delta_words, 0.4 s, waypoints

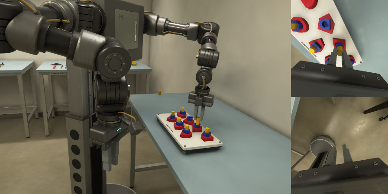R -78 351 493, 0 100 0, -44 0 -90, 20. L 274 405 955, -1 100 0, 88 1 -47, 16. Base. Camera 1357, 1 31 95, 100 -4 0

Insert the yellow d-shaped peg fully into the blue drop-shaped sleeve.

R right 0 L down 9 close 4 B500500500
